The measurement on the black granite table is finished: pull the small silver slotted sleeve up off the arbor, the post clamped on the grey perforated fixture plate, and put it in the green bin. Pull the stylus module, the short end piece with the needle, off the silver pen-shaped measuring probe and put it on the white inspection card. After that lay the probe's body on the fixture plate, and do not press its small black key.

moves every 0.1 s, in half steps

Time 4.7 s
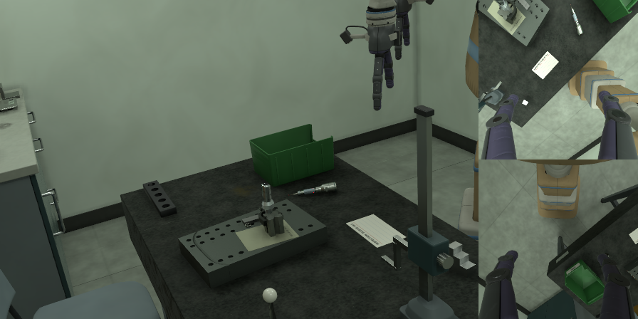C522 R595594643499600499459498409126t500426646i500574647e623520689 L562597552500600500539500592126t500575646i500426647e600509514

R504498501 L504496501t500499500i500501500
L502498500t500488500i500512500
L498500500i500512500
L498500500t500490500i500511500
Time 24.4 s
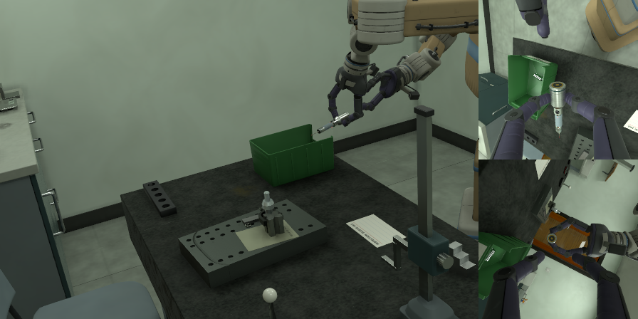C522 R564621625425507434522409465044t500470647i500530647e643609721 L545628610475592530559540429018t500517645i500482646e560552536

R486512487 L512482512506488503500
L507490507
hold
hold
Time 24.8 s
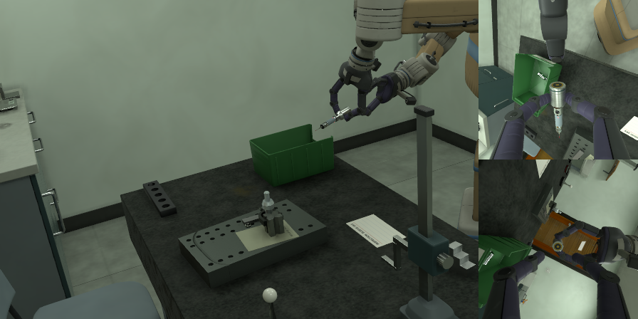C522 R562623623425507435522409465044t500470647i500530647e642610718 L546626611472591531562542434018t500517645i500482646e559551537

hold
hold
R486500485
R470502472
R465502469502502498500 L502496498
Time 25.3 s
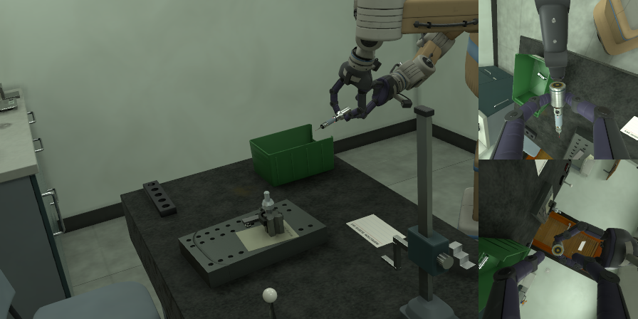C522 R557623619425507435522409465044t500470647i500530647e640611714 L546626611472591531562542434018t500517645i500482646e559551537

R467504470
R472504475 L504496501
R479502482500502500500
R488498490
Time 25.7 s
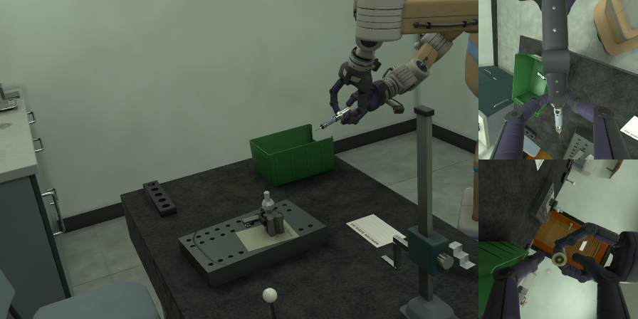C522 R551625614424508436521409464044t500470647i500530647e635610706 L546626611472591531562542434018t500517645i500482646e559551537

R495498493
hold
R502498500
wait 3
Rt500506500i500495500
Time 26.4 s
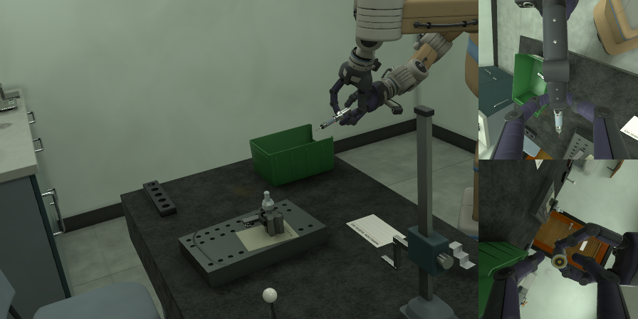C522 R550625613424508436521409464044t500470647i500530647e635610705 L546626611472591531562542434018t500517645i500482646e559551537

hold
Rt500506500i500495500
Rt500506500i500495500
Rt500506500i500495500
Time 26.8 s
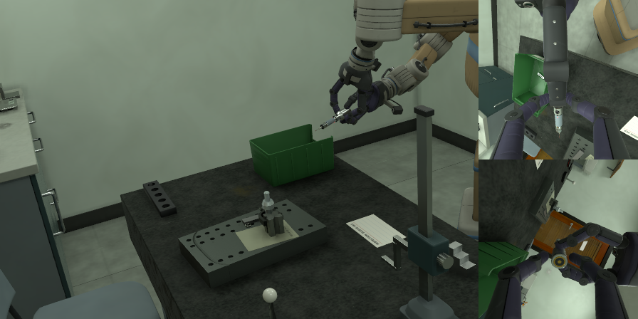C522 R550625613424508436521409464030t500477647i500524647e635610705 L546626611472591531562542434018t500517645i500482646e559551537

Rt500506500i500495500
Rt500506500i500495500
Rt500506500i500495500
Rt500505498i500493498
Rt500511495i500482493
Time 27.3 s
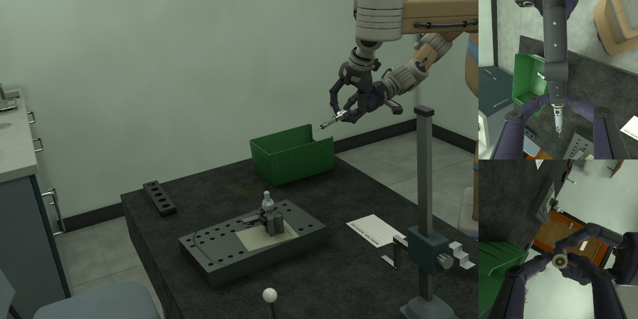C522 R550625613424508436521409464020t500484646i500520647e635610705 L546626611472591531562542434018t500517645i500482646e559551537

Rt500518491i500472487
Rt500519490i500471486
Rt500520491i500471487
Ri500471486
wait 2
L502498500t500490496i500514495
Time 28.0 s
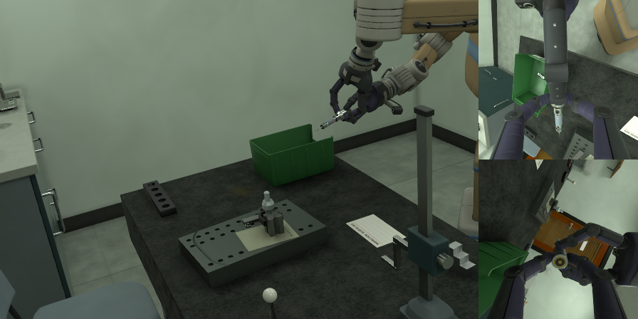C522 R550625613424508436521409464018t500485646i500519646e635610705 L546626611472591531562542434018t500517645i500482646e559551537

Lt500499500i500501500
R504496501 L500498500t500502500i500498500
R504496501500500500500 L497498495t500504500i500496500
L482500485t500508500i500493500
